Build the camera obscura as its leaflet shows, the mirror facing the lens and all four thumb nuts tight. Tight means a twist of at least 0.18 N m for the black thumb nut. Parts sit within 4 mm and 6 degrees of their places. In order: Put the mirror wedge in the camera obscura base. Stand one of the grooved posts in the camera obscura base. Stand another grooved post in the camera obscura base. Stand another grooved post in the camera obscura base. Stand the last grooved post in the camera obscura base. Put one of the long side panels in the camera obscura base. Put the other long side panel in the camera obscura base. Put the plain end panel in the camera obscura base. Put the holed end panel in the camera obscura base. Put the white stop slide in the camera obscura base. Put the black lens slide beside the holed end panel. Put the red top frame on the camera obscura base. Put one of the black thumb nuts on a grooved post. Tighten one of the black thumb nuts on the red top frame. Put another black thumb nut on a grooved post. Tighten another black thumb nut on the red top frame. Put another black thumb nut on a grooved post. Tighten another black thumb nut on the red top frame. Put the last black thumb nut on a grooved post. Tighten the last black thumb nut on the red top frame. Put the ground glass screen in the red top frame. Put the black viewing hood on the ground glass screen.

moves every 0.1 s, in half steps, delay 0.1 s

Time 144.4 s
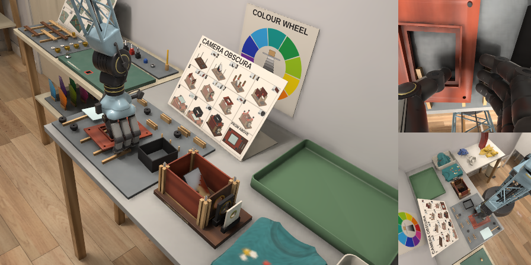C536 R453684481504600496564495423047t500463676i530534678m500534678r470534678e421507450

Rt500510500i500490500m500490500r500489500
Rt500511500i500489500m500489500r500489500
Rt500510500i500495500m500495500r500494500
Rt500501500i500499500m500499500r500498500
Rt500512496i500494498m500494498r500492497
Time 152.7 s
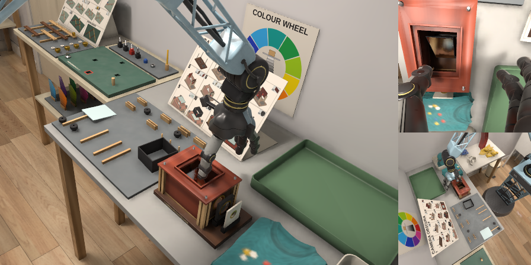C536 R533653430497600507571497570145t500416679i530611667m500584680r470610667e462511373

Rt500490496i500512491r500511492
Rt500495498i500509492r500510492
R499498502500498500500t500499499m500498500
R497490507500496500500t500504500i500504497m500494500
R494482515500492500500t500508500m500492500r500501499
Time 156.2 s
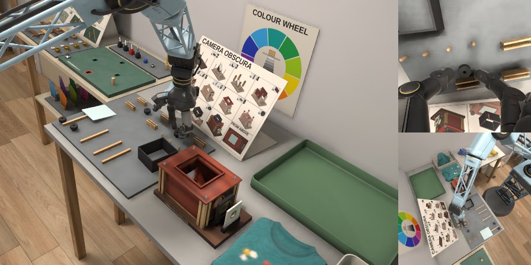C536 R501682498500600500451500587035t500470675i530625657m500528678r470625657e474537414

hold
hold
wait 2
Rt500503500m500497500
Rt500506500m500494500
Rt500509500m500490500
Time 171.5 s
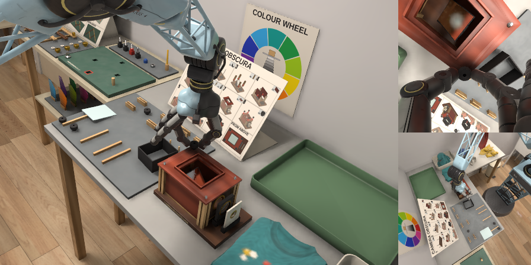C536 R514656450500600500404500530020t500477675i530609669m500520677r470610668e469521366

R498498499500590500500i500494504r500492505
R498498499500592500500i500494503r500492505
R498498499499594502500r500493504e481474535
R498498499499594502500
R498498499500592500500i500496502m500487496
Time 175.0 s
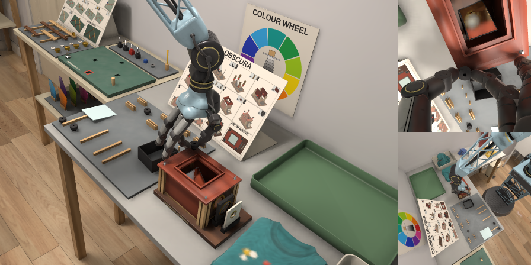C536 R514656450500600500407500463021t500477676i530594676m500521678r470595677e435504433

R500498500500442500500
R501498498500428500500t500500499m500501500
R501500498500416500500t500499500m500501500
R500498500500404500500t500496500m500504500
R500498500500398500500t500496500
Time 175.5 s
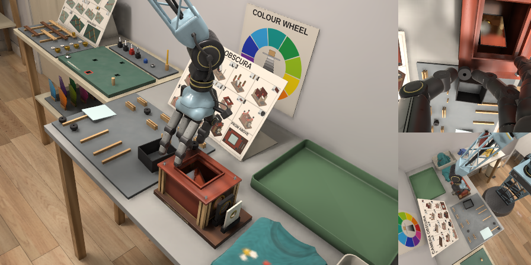C536 R514656450500600500446500416025t500475676i530594676m500523679r470595677e437503428

R500498500502396501500t500497500i500509496r500509496
R500500500502398501500i500517491r500517491e525496447
R500500500500398500500i500517490r500521487
R500500500500398500500i500516490r500517488
R499500502502398501500i500514489r500513489
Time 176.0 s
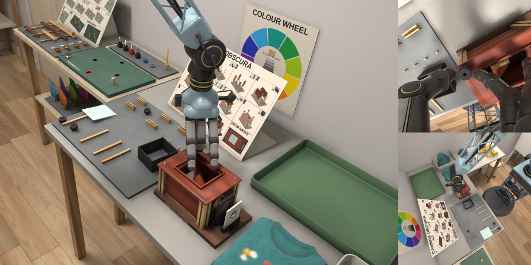C536 R514655450500600500531500405032t500472676i530608669m500527679r470610669e442502418

R500500500502398501500i500511491r500509493
R499498497500398500500i500507494e524502449
R498498499500398500500
R500500500501398503500r500501499
R500502500501400503500i500501499
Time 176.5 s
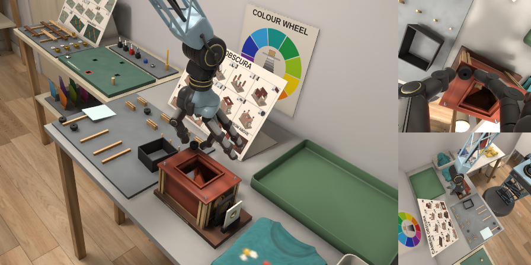C536 R514655450500600500596499473032t500472676i530624658m500527679r470624657e448502406

R500500500500402500500
R498500499500402500500
R500500500500402500500e525514452
R501500498502404501500
R501500498502404501500
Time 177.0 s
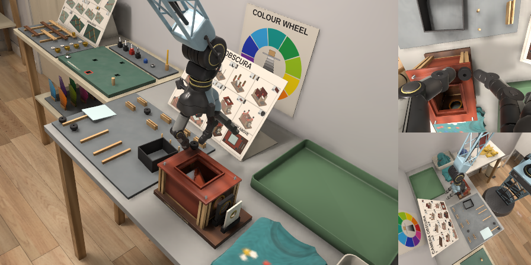C536 R514655450500600499572500569032t500472676i530625657m500527679r470625657e455505391

R500500500500402500500
R499500502500402500500
R500500500500404500500
R500500500500404500500e526526455
R500500500499406502500
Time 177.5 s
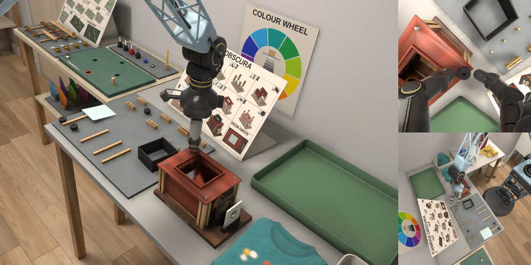C536 R514655450500600500488500599032t500472676i530625657m500527679r470625657e461511380

R501500498499408502500
R500500500500408500500
R499500502500406500500e524534454
R500500500500408500500e527542446
R503502499502410501500
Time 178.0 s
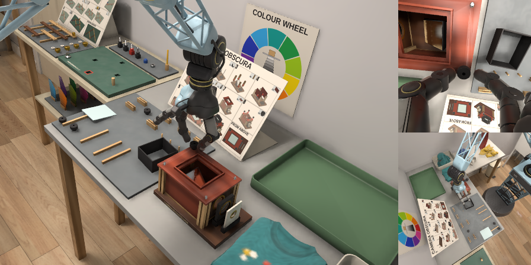C536 R514655450500600499415500552032t500472676i530625657m500527679r470625657e468519368

R500500500502412501500
R499500502500412500500e519532467
R500500500500410500500
R500500500500410500500
R500500500500412500500e517534470
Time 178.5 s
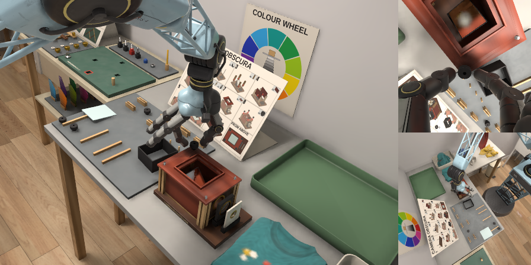C536 R514655450500600500405500470032t500472676i530625657m500527679r470625657e473528359

R497500503500412500500
R500500500500414500500
R500500500500428500500e511530479
R500500500500462500500
hold
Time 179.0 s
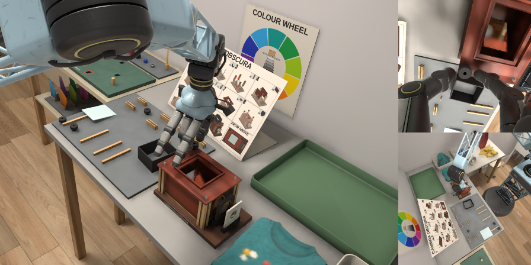C536 R514655450500600500450500413032t500472676i530625657m500527679r470625657e476536353

hold
R498502499t500501500m500498499
R499504497t500504500m500494499
R498504499t500505500m500494500
R500502500500506500500
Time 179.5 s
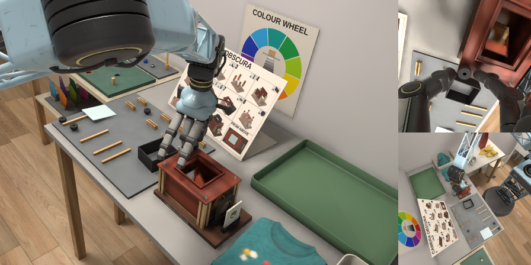C536 R514656450500600500451500413027t500474676i530625657m500524678r470625657e476536353

R500502500500536500500t500505500m500495500
R500500500500568500500t500501500m500497499
R499498502500584500500t500504498i500497503m500492497r500497503e487470521
R500500500500586500500t500508497i500493506m500487495r500493506
R500500500500586500500t500509496i500493506m500485494r500493506
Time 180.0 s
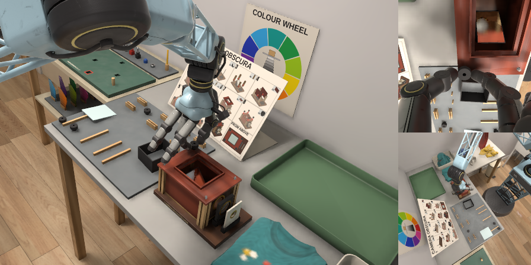C536 R514656450500600500414500448021t500476676i530624658m500521678r470624658e473530358

R500498500500588500500t500509497i500492506r500492506e484466528
R500498500500590500500i500492506m500486495r500492506
R500498500500590500500i500492506r500492506
R498498499500588500500i500492505r500492505e482470532
R498498499500590500500t500509497i500492505r500492505
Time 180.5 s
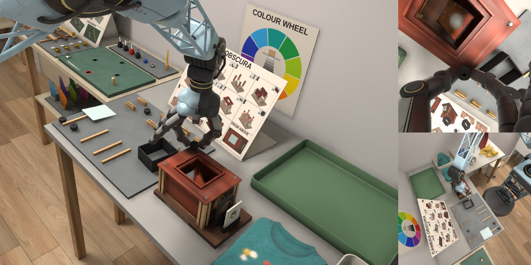C536 R514656450500600500404500529020t500477675i530612667m500520678r470611668e469521366

R500498500500592500500i500492505r500492505
R500498500498592499500i500492505r500492505e482472538
R498498499498592499500i500492504r500493504
R498498499500594500500
R498498499500596500500
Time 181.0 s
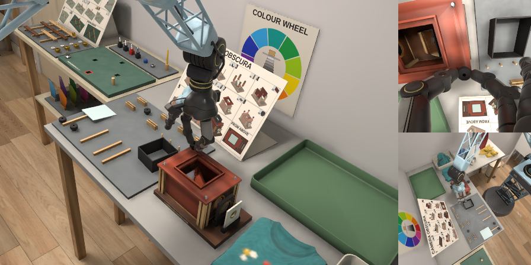C536 R514656450500600500461500592020t500477675i530599674m500520678r470600675e463513377

R498500499500596500500i500496502
R498500499500596500500e480480537
R498498499500598500500
R498498499500598500500
R498498499499598502500
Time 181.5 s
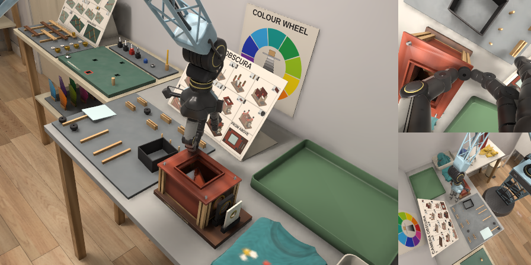C536 R514656450500600500542500591020t500477675i530595676m500520678r470599675e458508386

R497498501499598502500
R497498501500598500500e478486541
R496498500498598499500
R498498499498598499500
R497498501500600500500
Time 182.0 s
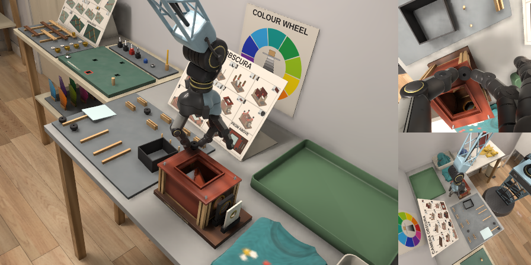C536 R514656450500600500599500511020t500477675i530594677m500520678r470599675e451503401

R497498501500602500500e479492539
R497500501500602500500
R497500501500602500500
R498498499498602499500
R500500500498602499500
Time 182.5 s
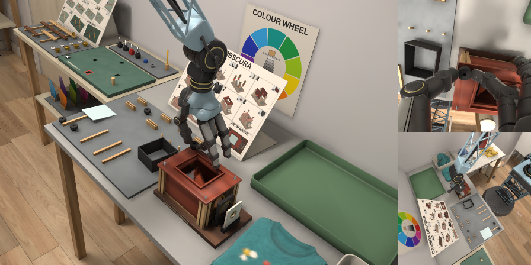C536 R514656450500600500565500424020t500477675i530594677m500520678r470599675e445502412

R499500502500602500500e480500542
R500500500500602500500
R500500500500602500500
R500500500498602499500
R500500500498602499500e480506542
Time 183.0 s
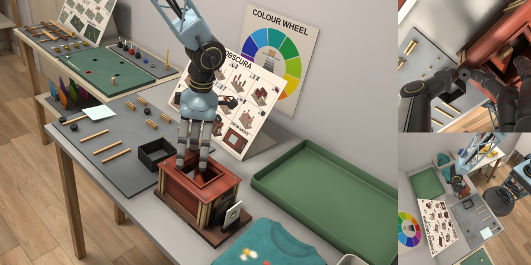C536 R514656450500600501483500401020t500477675i530594677m500520678r470599675e440502422

R499500502500602500500
R500500500500600500500
R499500502500592500500
R499500502500556500500
R500500500498518499500
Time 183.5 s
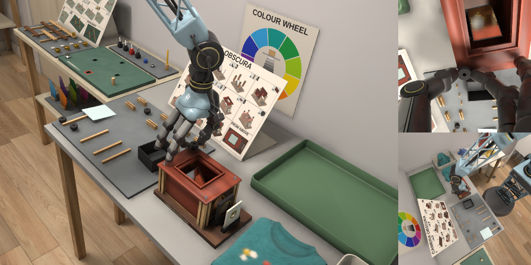C536 R514656450500600501408500461020t500477675i530594677m500520678r470599675e434504434

hold
R500500500500500500500
hold
hold
R500496500t500506498m500489496r500499500
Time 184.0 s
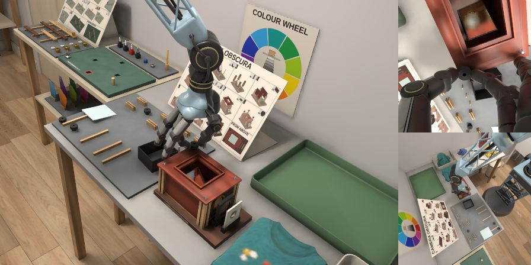C536 R514656450500600500407500464020t500477675i530594677m500520678r470599675e434504434

R500494500500494500500t500502499m500496499e494500508
R500496500500468500500t500499500m500501500r500501500e496500505
R500496500500442500500r500501500
R500496500500428500500t500499500m500501500
R500498500500416500500t500499500
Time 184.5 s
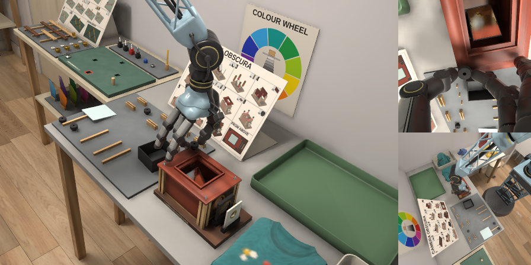C536 R514656450500600500417500444023t500476675i530594677m500522678r470599675e434504434

R499500502500404500500t500497500m500502500
R500500500500398500500m500503499
R501500498500398500500t500498500m500503499
R500500500502398501500i500506497r500505497e526494448
R500500500502398501500t500499500i500517491r500514492
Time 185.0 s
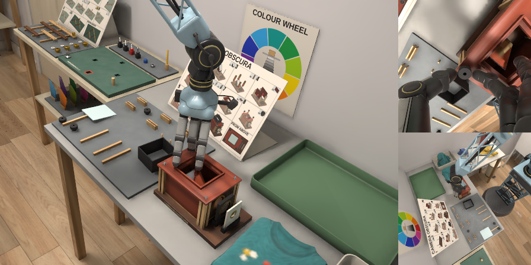C536 R514656450500600500502500400029t500473676i530594677m500525678r470599675e440502421

R501498498502398501500i500517491r500519487
R497498501500398500500t500499500i500516490r500517488
R497500501500398500500i500513491r500510492
R498500499499398502500i500510492e525504452
R499500497501398503500i500509493r500505496
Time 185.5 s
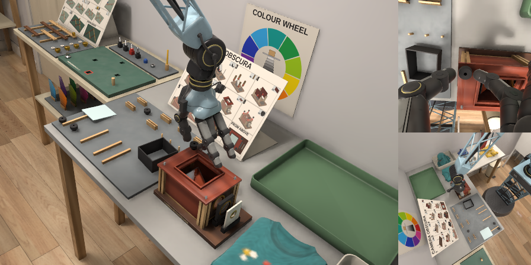C536 R514655450500600499584500446031t500472676i530617663m500526677r470620661e446502409

R501500498502398501500r500504496
R500500500502398501500i500503497r500503497
R499500502500400500500r500503497
R500498500500402500500i500503497r500505496
R500498500500404500500i500505496e525512452
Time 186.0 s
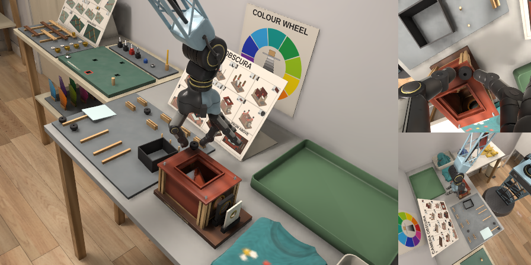C536 R513655450500600499592500539031t500472676i530621660m500526677r470621660e452503398

R500500500502404501500r500503497
R501502498501404503500i500503497
R500500500500402500500
R500500500500402500500
R501500498500404500500
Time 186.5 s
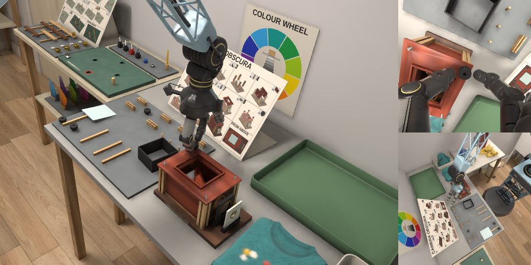C536 R513655450500600500524500597031t500472676i530625656m500526677r470625657e458508386

R501500498500404500500e524524454
R500500500500406500500
R500500500500408500500
R500500500500408500500
R500500500500406500500
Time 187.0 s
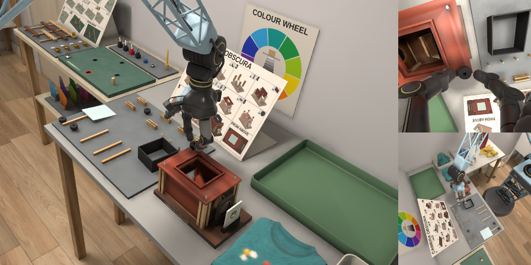C536 R514655450500600500446500584031t500472676i530625656m500526677r470625657e463512377

R500502500500406500500e525534456
R500502500499408502500
R500500500499410502500
R499500502502410501500
R499500502502412501500
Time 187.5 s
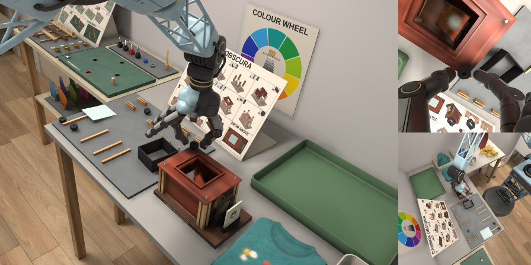C536 R514655450500600500400500503031t500472676i530625656m500526677r470625657e470522364

R501502498500418500500e519538465
R500500500500422500500e522546459
R498500499500422500500
R500500500500418500500e515536469
R500502500500422500500
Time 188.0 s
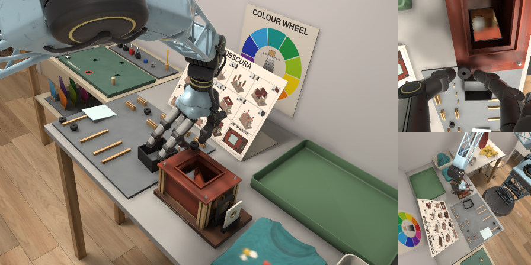C536 R514655450500600500427500431031t500472676i530625656m500526677r470625657e475533355

R500502500500452500500
R500500500500484500500
hold
hold
R500502500t500501500
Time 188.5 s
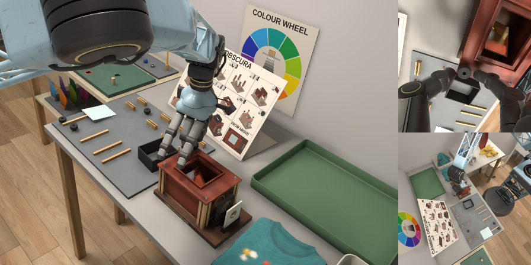C536 R514655450500600500451499413031t500472676i530625656m500526677r470625657e476535353

Rt500505500m500496500
R499502502m500493500
R500502500500506500500m500491500
R500502500500536500500t500504500m500496500
R500500500501568498500t500502499i500499501m500499499r500499501e489476515
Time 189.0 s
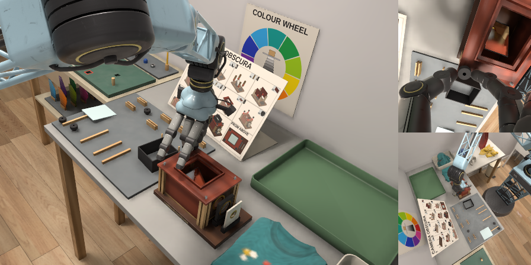C536 R514656450499600500449499414023t500475676i530625656m500521678r470625657e476535354

R500500500500584500500t500505498i500495504m500494497r500495504
R500500500500586500500t500508497i500493506m500488495r500493506
R500500500500586500500t500509497i500493506m500487495r500493506e486466529
R500500500500588500500i500492506m500487496r500492506
R500500500500590500500i500492506r500492506e485470531
